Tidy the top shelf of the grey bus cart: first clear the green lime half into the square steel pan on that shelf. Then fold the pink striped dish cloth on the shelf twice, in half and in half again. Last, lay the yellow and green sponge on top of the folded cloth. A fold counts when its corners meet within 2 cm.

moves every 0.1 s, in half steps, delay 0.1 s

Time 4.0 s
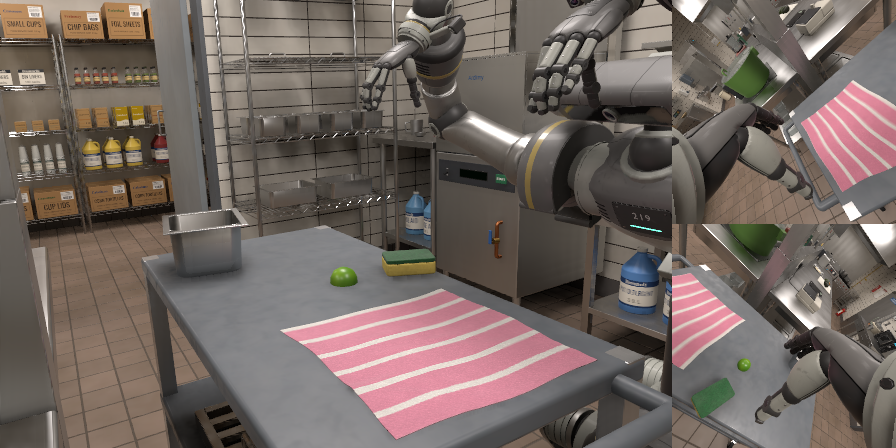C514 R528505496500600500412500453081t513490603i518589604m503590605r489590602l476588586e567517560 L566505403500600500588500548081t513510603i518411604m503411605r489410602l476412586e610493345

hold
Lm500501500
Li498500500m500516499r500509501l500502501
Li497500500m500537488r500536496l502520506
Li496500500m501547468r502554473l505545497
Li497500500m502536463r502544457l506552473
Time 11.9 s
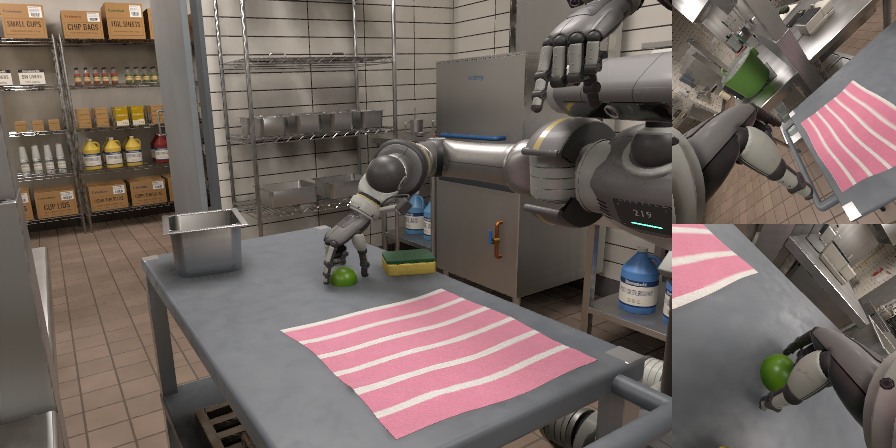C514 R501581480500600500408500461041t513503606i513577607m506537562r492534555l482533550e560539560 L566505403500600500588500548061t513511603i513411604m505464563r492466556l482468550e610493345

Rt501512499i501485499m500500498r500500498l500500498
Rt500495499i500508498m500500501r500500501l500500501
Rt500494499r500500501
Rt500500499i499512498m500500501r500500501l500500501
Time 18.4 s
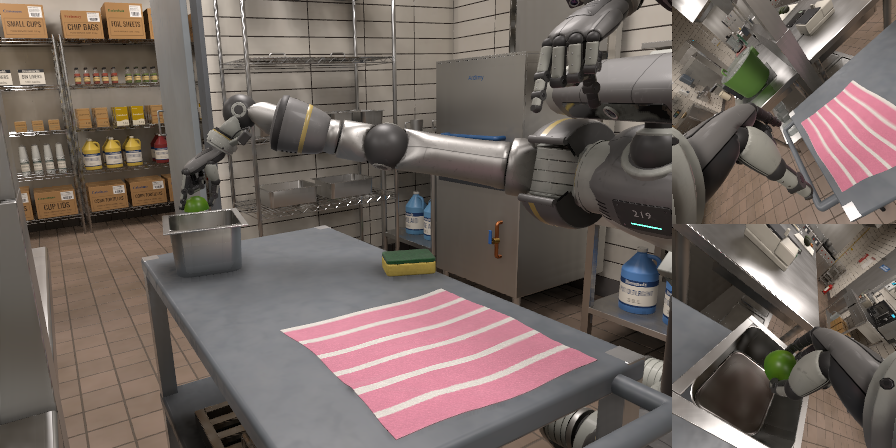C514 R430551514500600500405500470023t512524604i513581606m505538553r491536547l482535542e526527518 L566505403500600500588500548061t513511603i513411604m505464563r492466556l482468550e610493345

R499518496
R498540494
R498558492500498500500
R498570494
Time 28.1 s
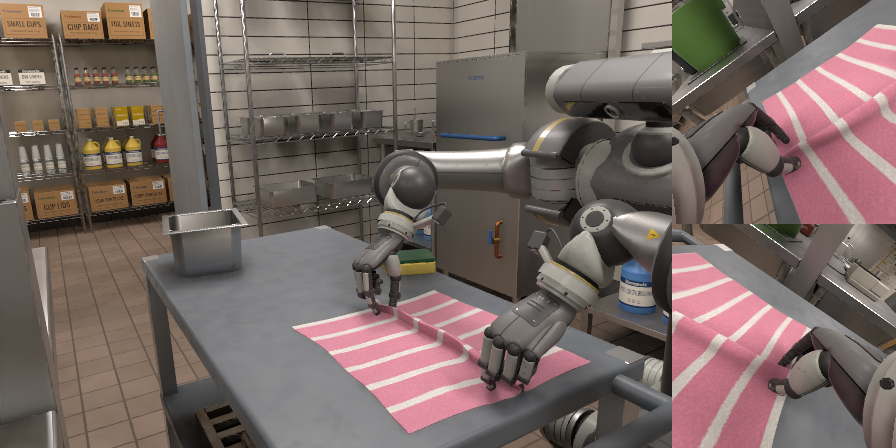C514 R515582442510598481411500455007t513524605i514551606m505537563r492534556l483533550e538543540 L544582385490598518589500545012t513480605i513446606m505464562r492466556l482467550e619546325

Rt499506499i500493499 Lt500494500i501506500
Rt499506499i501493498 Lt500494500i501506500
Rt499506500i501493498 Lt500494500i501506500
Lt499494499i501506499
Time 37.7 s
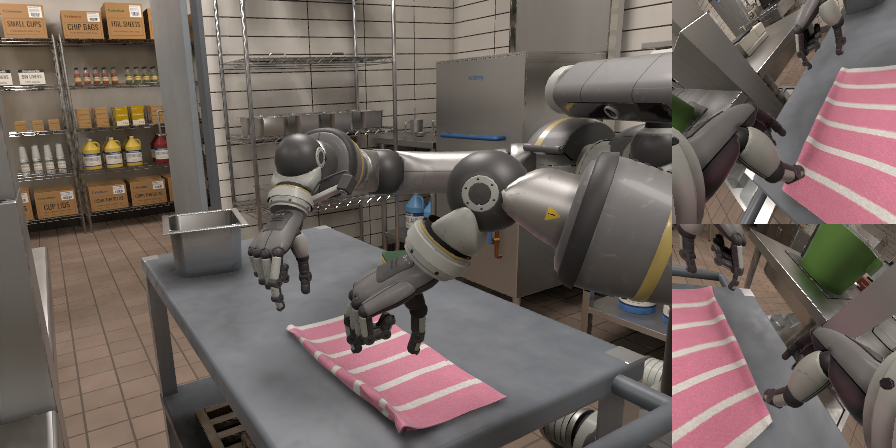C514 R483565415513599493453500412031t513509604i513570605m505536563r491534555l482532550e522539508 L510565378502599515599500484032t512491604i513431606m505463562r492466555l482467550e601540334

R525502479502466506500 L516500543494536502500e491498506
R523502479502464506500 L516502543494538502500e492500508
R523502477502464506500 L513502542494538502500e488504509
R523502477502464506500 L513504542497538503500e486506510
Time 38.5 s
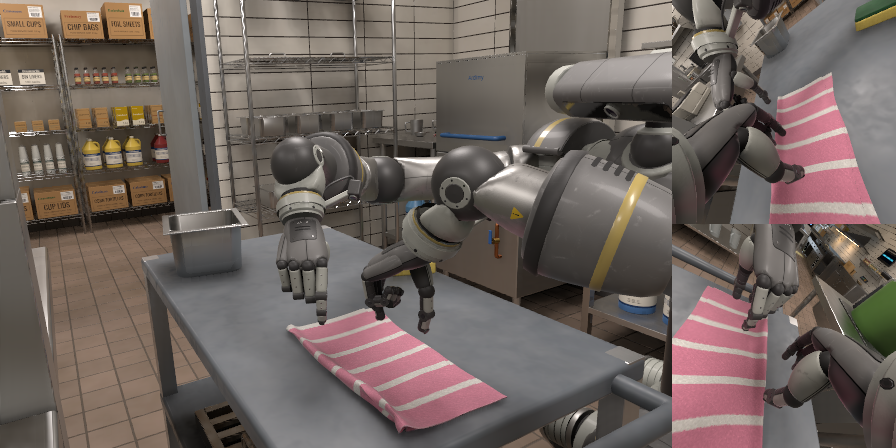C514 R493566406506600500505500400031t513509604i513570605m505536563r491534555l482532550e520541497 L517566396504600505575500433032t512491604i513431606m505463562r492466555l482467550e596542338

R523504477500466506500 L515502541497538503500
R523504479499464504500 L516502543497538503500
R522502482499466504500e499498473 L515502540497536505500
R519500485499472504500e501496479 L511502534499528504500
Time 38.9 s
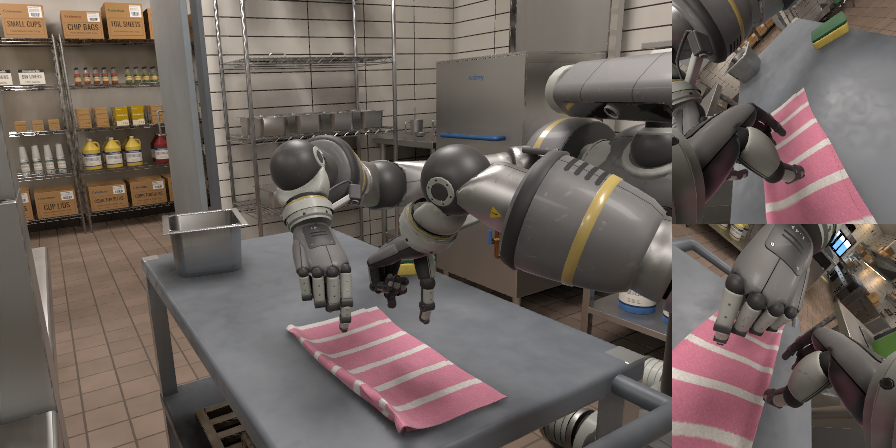C514 R497567401502600501531500405031t513509604i513570605m505536563r491534555l482532550e520542491 L520567405502600501553500415032t512491604i513431606m505463562r492466555l482467550e592544342

R511500489499480502500e502498483 L508502523499520502500
R507500494498490501500 L506500513
L501502504500504500500
hold
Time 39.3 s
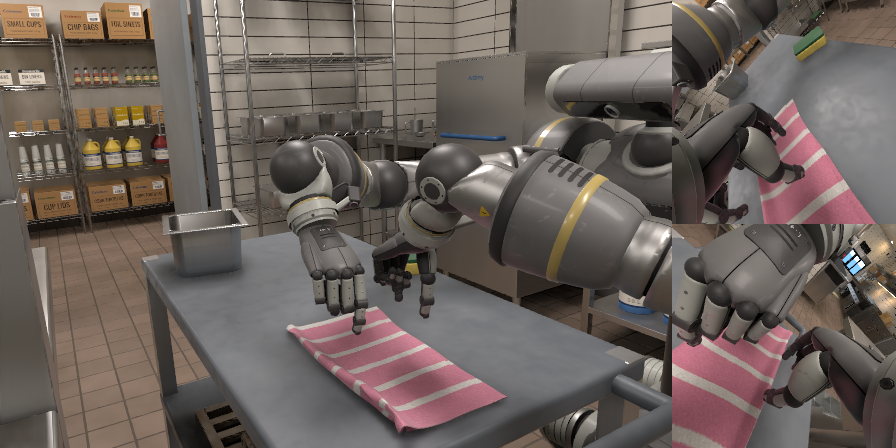C514 R500567399500600500542500409031t513509604i513570605m505536563r491534555l482532550e520542487 L521567410500600500542500409032t512491604i513431606m505463562r492466555l482467550e590544344

hold
R494502524 L511502478
R489504551 L523504456
R490506571 L534510441e547506458
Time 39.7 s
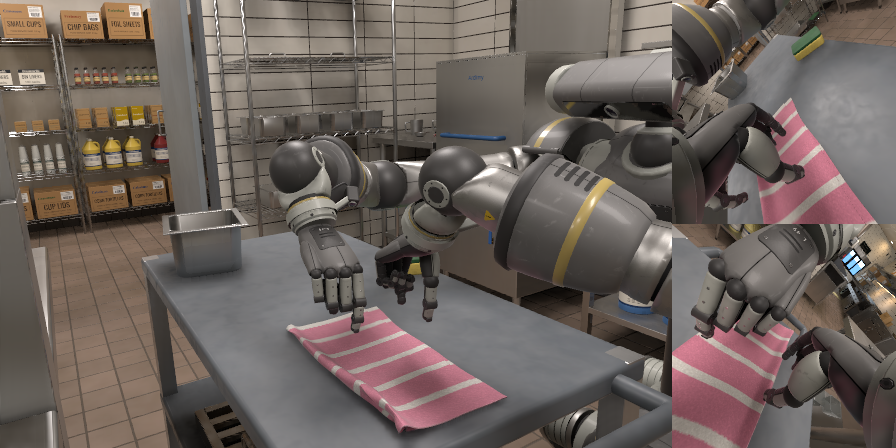C514 R499567403500600500542500409031t513509604i513570605m505537563r491534555l482532550e520542489 L523568406500600500542500409032t512491604i513431606m505463562r492466555l482467550e591545343

R497510582 L537514436
R514518583500502500500 L532518442500498500500
R532522580500504500500e519508592 L524520452
R543524575502504499500 L521522461499498498500
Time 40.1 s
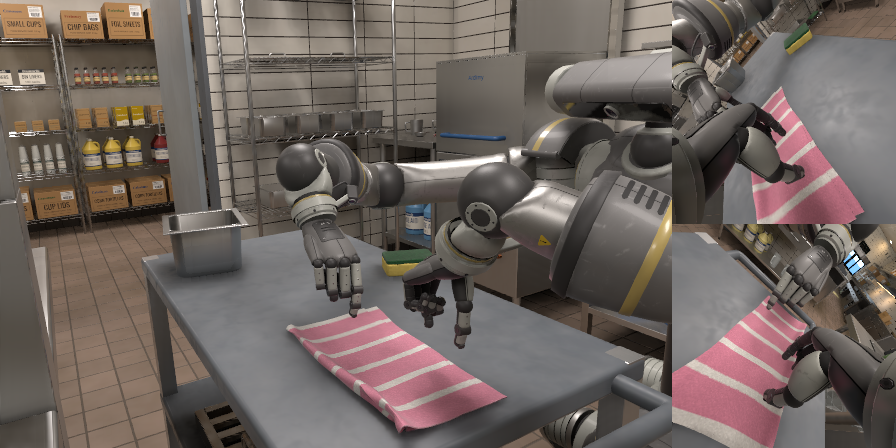C514 R500570420500600499541500409031t513509604i513570605m505537563r491534555l482532550e521545505 L530571394499600500543500410032t512491604i513431606m505463562r492466555l482467550e601547335

R546526570500504500500 L520524466499498498500
R538532558500504500500 L515528471500498500500
R528534542 L509532481500498500500
R516534521 L506532490
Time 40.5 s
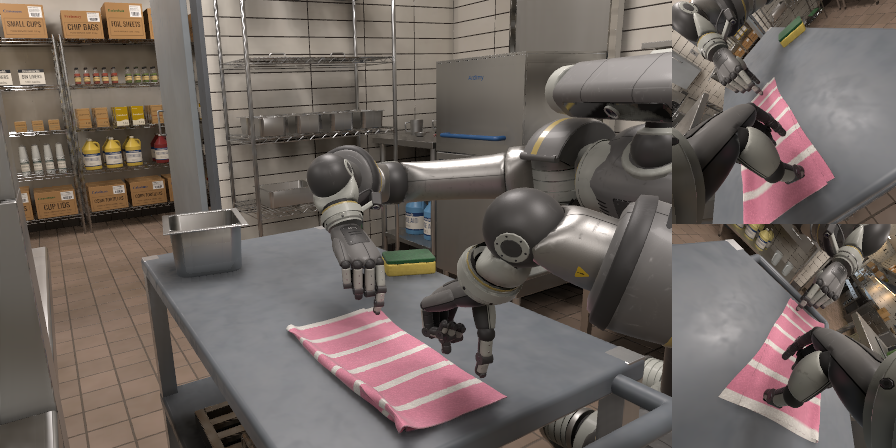C514 R509576434499600500538500408031t513509604i513570605m505536563r491534555l482532550e527547523 L533576387500600500544500410032t512491604i513431606m505463562r492466555l482467550e608551331

R506528507 L501528496
R500516500 L499516498
hold
hold
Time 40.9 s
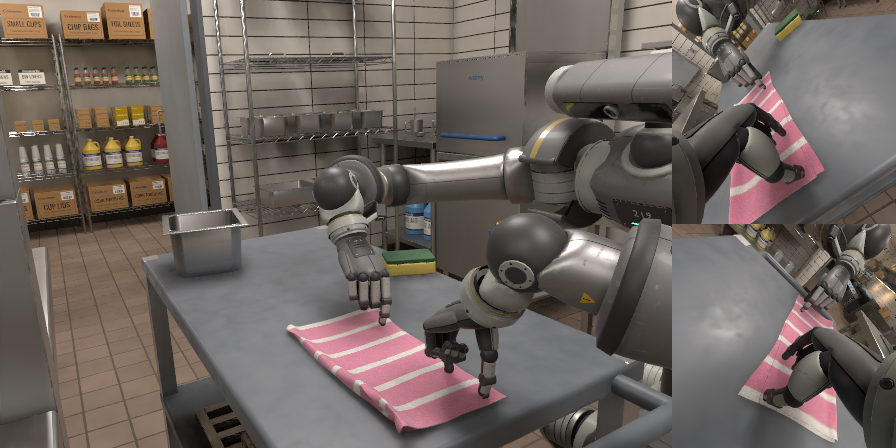C514 R511581435500600500538500408031t513509604i513570605m505537563r491534555l482532550e529549526 L534581386500600500544500410032t512491604i513431606m505463562r492466555l482467550e610553330

R500500500
R501500502
R505500503 L502500501
R510500506 L505500503
R512500507 L507500504
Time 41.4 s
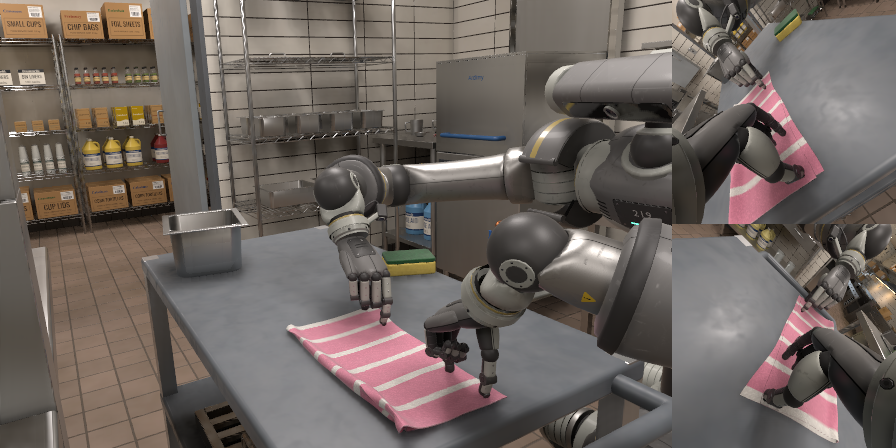C514 R511581436500600500539500408031t513509604i513570605m505537563r491534555l482532550e529549527 L534581386500600500544500410032t512491604i513431606m505463562r492466555l482467550e610553330

R510500508 Le505494497
R507500502 L502500501
hold
hold
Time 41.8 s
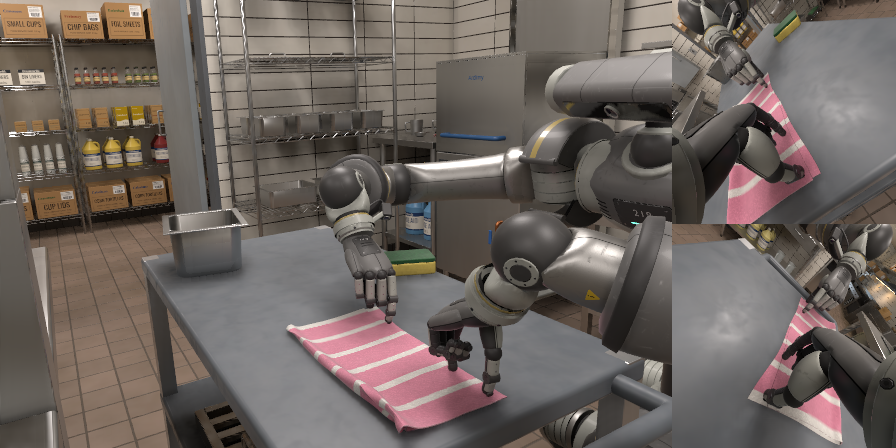C514 R513581437500600500539500408031t513509604i513570605m505537563r491534555l482532550e530549528 L535581387500600500544500410032t512491604i513431606m505463562r492466555l482467550e610553330

R500500500
R498498501
R488498495
R478500487
R478502487
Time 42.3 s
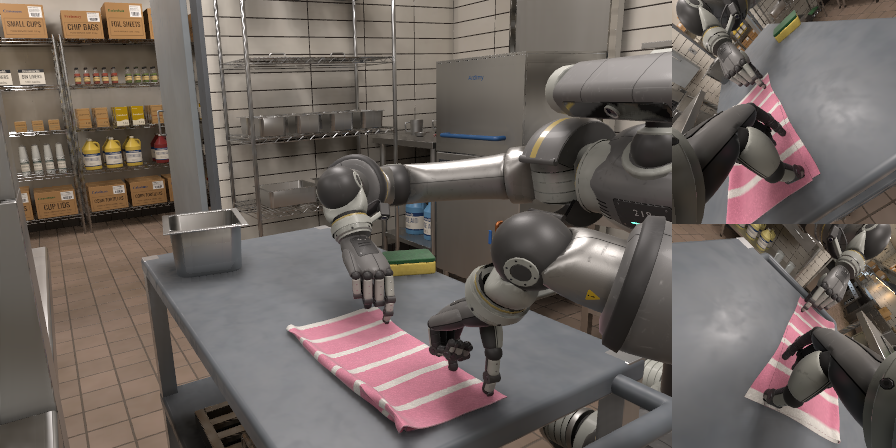C514 R511581436500600500538500408031t513509604i513570605m505537563r491534555l482532550e530549528 L535581387500600500544500410032t512491604i513431606m505463562r492466555l482467550e610553330

R485502492
R498500499
R507500504
R512502507
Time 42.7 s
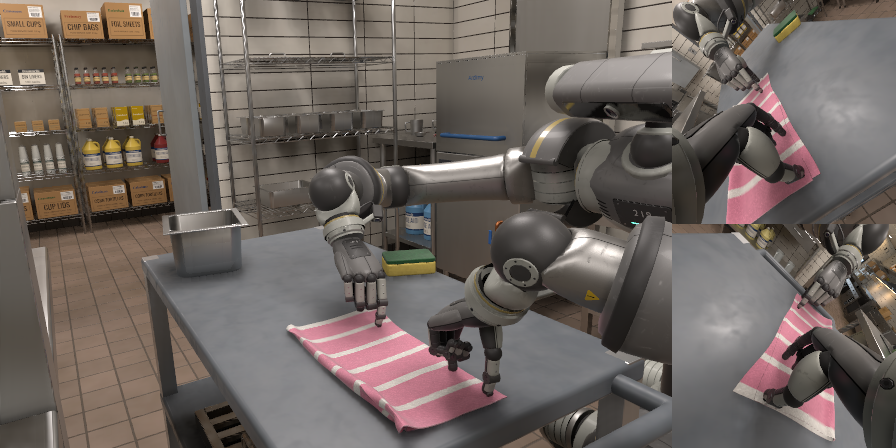C514 R509581435500600500539500408031t513509604i513570605m505537563r491534555l482532550e529549525 L535581387500600500544500410032t512491604i513431606m505463562r492466555l482467550e610553330

R512502505e505492511
R510502506
R510500508
R512504507
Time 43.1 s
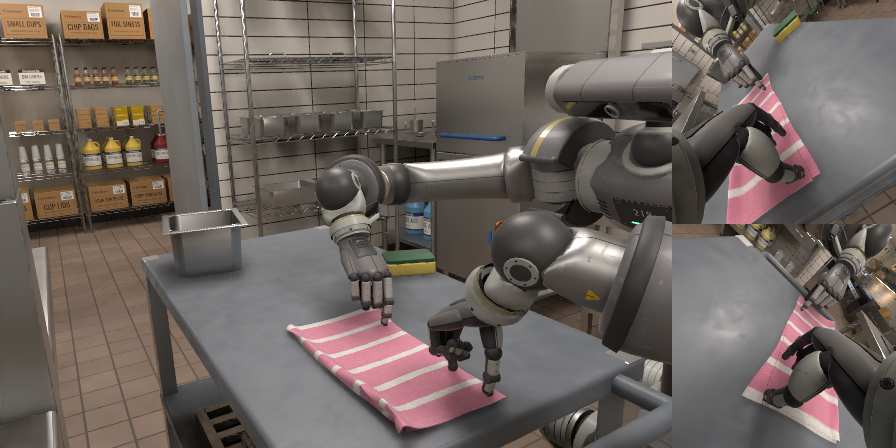C514 R512581436499600500539500408031t513509604i513570605m505537563r491534555l482532550e530548527 L535581387500600500544500410032t512491604i513431606m505463562r492466555l482467550e611553330

R512502505
hold
hold
hold
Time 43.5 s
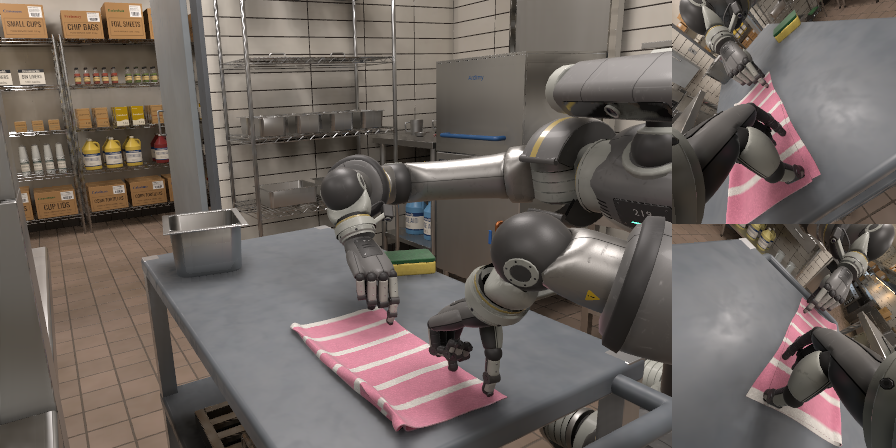C514 R514582437500600500539500408031t513509604i513570605m505536563r491534555l482532550e531548529 L535581387500600500544500410032t512491604i513431606m505463562r492466555l482467550e610553330

R500480500 L500488500
R495460497 L501476502
R476454482 L494472510
R455462464 L488478518
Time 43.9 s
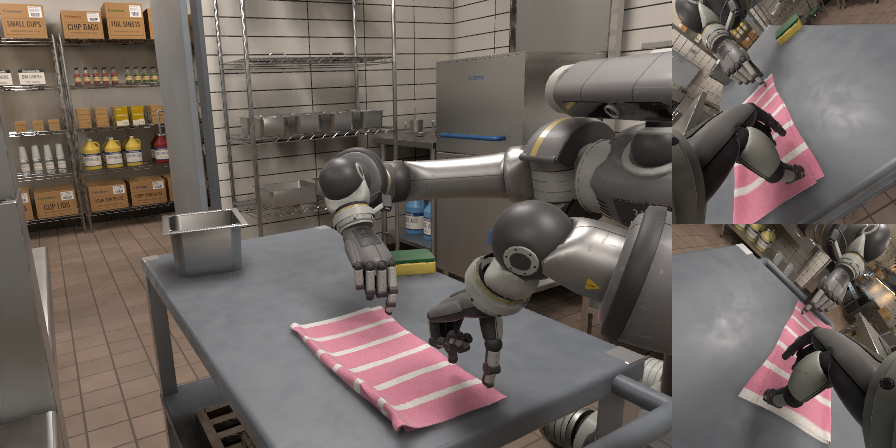C514 R513576436500600500538500408031t513509604i513570605m505536563r491534555l482532550e530547528 L535577387500600500544500410032t512491604i513431606m505463562r492466555l482467550e610551330

R439478450 L483490523
R433488445500498500500e471492425 L484496525500502500500
R434494441e474490420 L483500529
R439496436e477492415 L478500535
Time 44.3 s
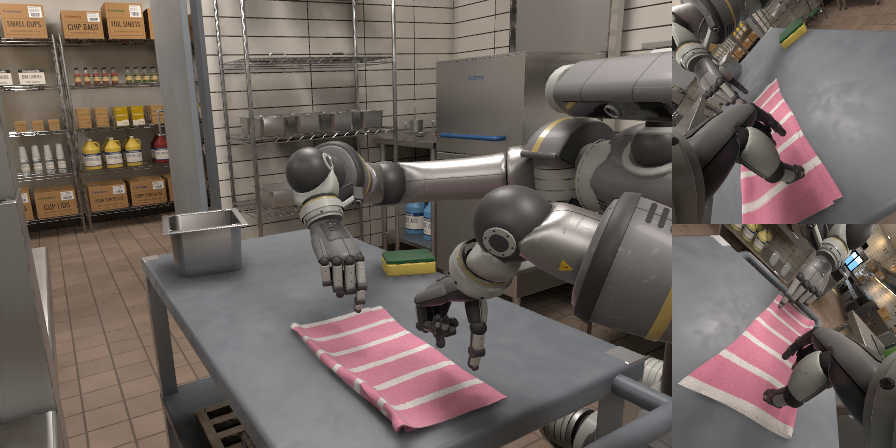C514 R499572426500600500539500408031t513509604i513570605m505536563r491534555l482532550e524546515 L532575392500600500543500410032t512491604i513431606m505463562r492466555l482467550e606550332

R458500429500498500500e483494413 L474502542500502500500
R477500421 L468502552
R499498419501498502500 L468502558501502502500
R510502423 L468506556
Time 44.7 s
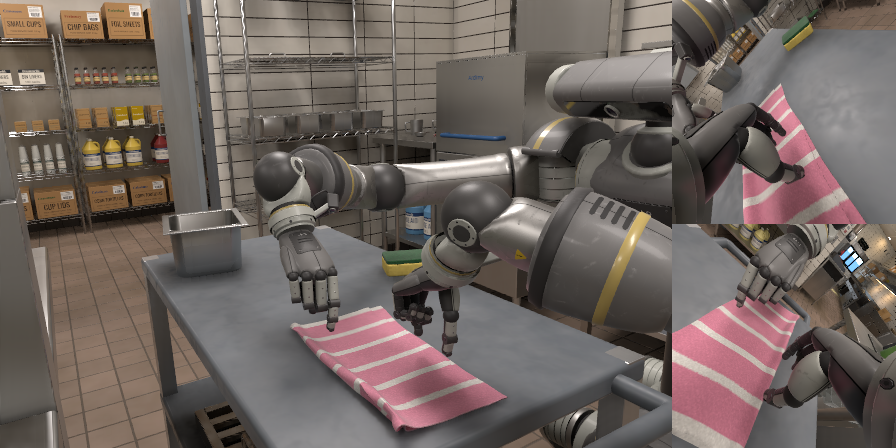C514 R492571410501600500541500409031t513509604i513570605m505537563r491534555l482532550e520544496 L526576402500600500542500409032t512491604i513431606m505463562r492466555l482467550e598550338

R512502439 L475516538500502500500
R509502458 L487524522e485504512
R508500475 L496526509
R506502484 L499522502
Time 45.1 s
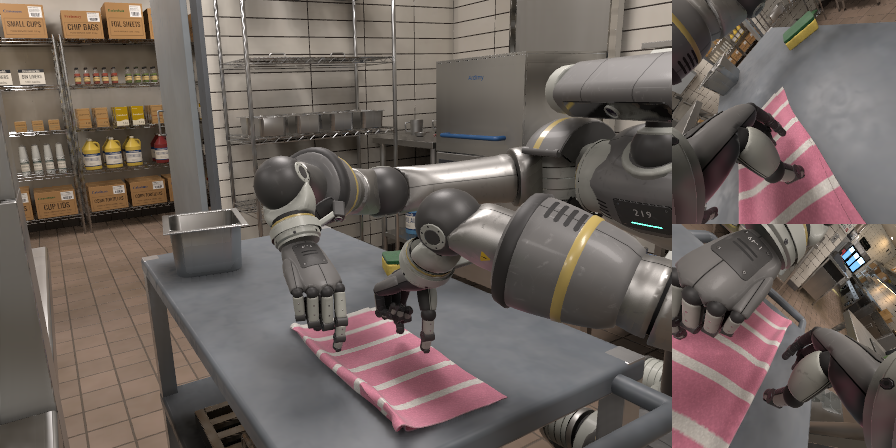C514 R494572398500600500541500409031t513509604i513570605m505537563r491534555l482532550e520544484 L522579410500600500541500409032t512491604i513431606m505463562r492466555l482467550e591551344

R502500493 L500514500
hold
hold
hold
R498520499
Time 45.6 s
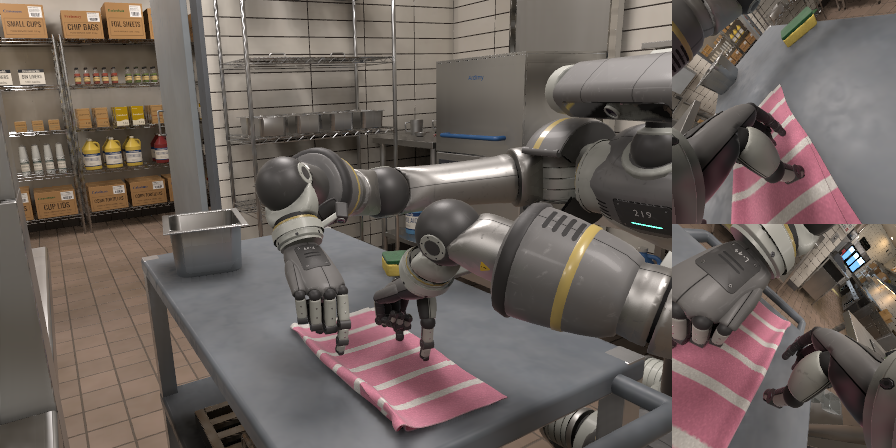C514 R494572397500600500541500409031t513509604i513570605m505537563r491534555l482532550e520544483 L522582410500600500541500409032t512491604i512431606m505463562r492466555l482467550e591552344

R496536499e501512502
R501538502e502512506
R507524504e501510512
R512516507
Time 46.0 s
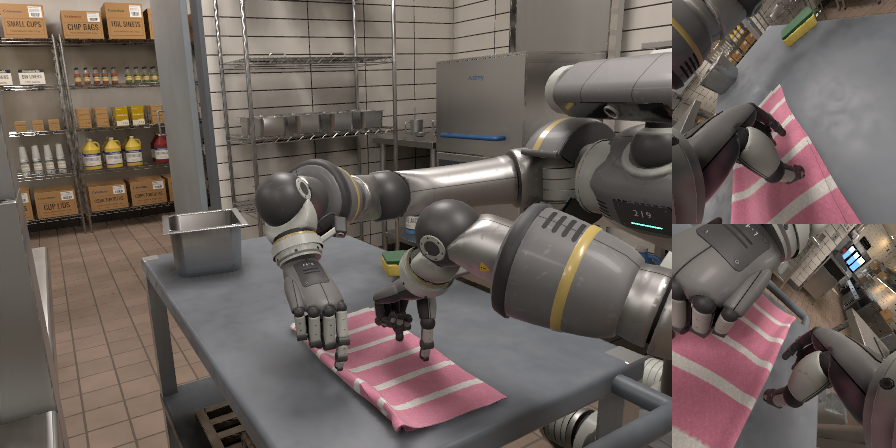C514 R494577397500600500541500409031t513509604i513570605m505537563r491534555l482532550e520546483 L521582410500600500541500409032t513491604i513431606m505463562r492466555l482467550e592552344

R512512505
R512510505
R512508505
R508510506
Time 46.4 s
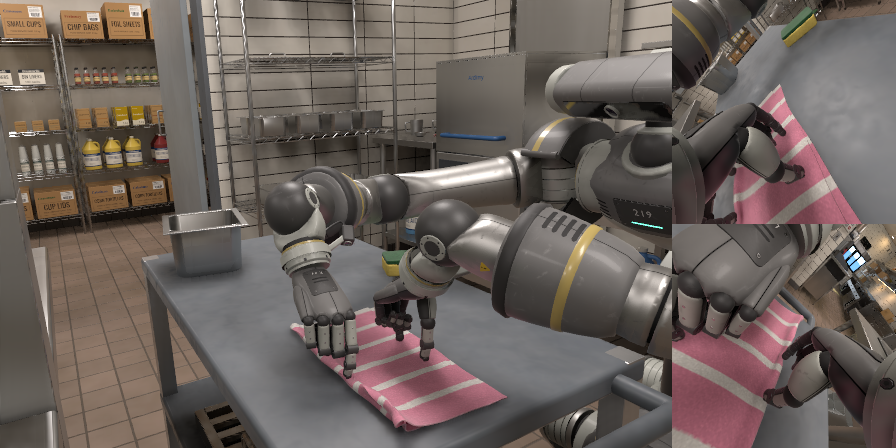C514 R497580398500600500541500409031t513509604i513570605m505536563r491534555l482532550e520548486 L522582410500600500541500409032t513491604i513431606m505463562r492466555l482467550e592552344

R505512505
hold
R502504499500498500500
hold
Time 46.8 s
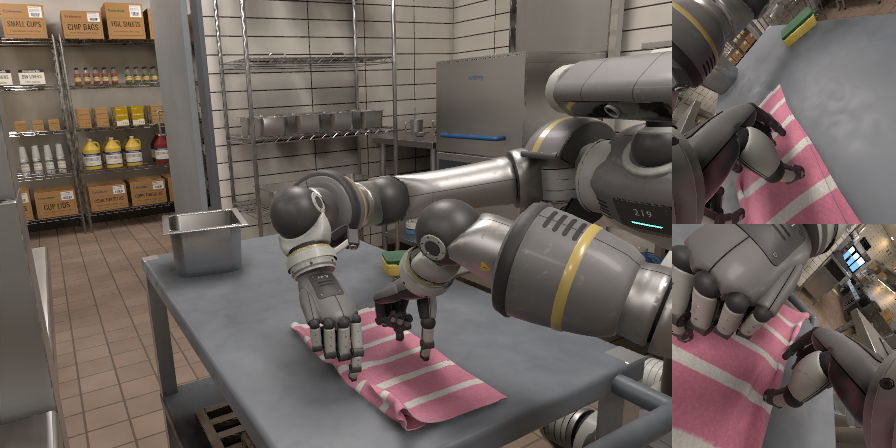C514 R498582399500600500541500409032t513509604i513570605m505537563r491534555l482532550e520549488 L522582410500600500541500409032t513491604i513431606m505463562r492466555l482467550e592552344

hold
L503500503
L507500504
L510500506
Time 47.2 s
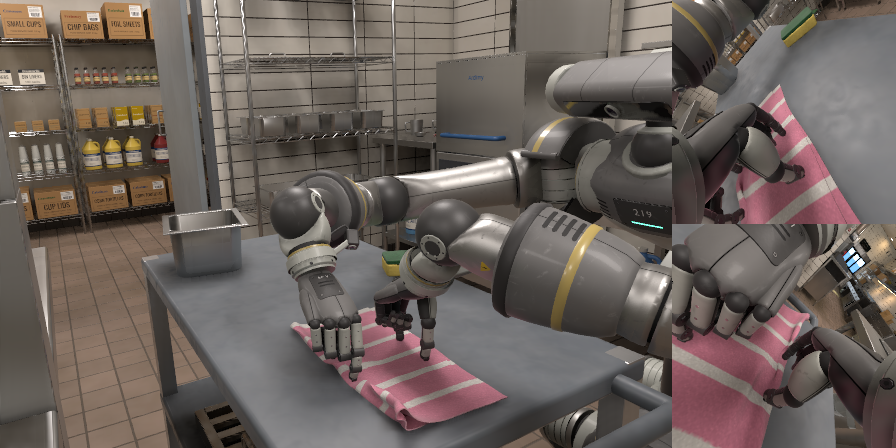C514 R498582399500600499541500409031t513509604i513569605m505537563r491534555l482532550e520549488 L522582410500600500541500409032t513491604i512431606m505463562r492466555l482467550e592552344

Ri500500501 L510502506i500499499
L510502506
L509500504
L507500502
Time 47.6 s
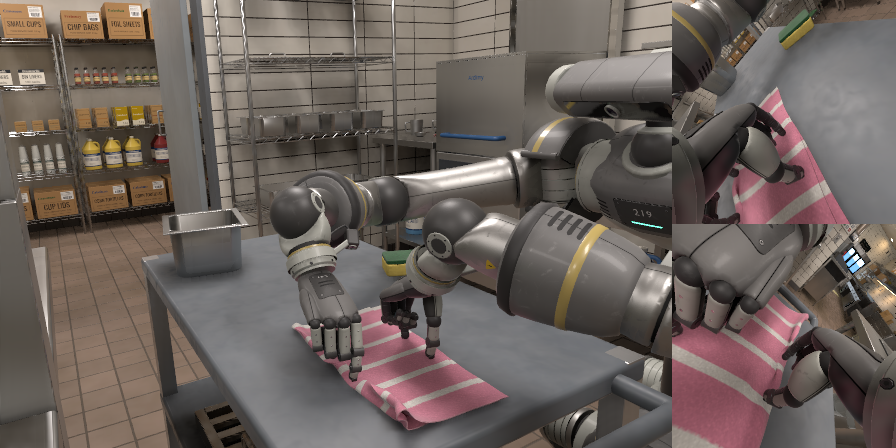C514 R498582399500600499541499409031t513509604i513569606m505537563r491534555l482532550e520549488 L524582411500600500541500409032t512491604i512430605m505463562r492466555l482467550e592552343

Lt501499500i500500501
Ri500501500
hold
R500502500t500502500i500500499 L500498500t501498500i500502500
R500482500t500505500i500496499 L500486500t501495500i501505500
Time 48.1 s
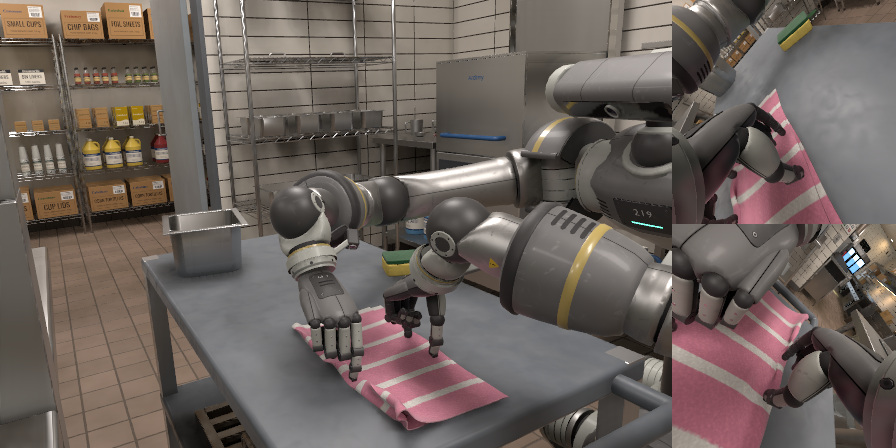C514 R498582399500600499541499409031t513509604i512569606m505537563r491534555l482532550e520549488 L525582412500600500541500409032t512491604i512430605m505463562r492466555l482467550e593552343

R498458507 L501474496
R492450531500502500500t500506500i501495500m500500499l501500499 L513470480500498500500t500497500
R484462562t500511499i501490499m500500497r500500498l501500498 L526476460t500492499i500508499m500500498r500500499l501500498
R479478582500504500500t499500500i500499500m501500500r501500500l501500500e502488570 L532486444500496500500t500501500i500501500m500501500r500501500l501500500
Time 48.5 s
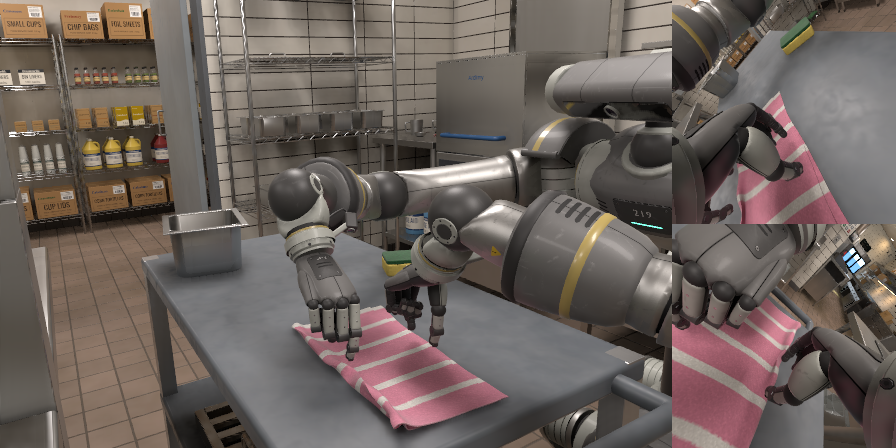C514 R498575402500600500541500409025t513514604i513565605m505537562r491534555l482532550e520546489 L526577410500600500542500409025t513487604i513434606m505463562r492466555l482467550e594551342

R483492592500504500500m500500501e507492581 L535496439t500501500m500500501
R504500592500504500500t500495501r500500501l500500501 L536500441500498500500m500500501r500500501
R530506587 L531500446500498500500e547496469
R553510575501502498500 L525502456
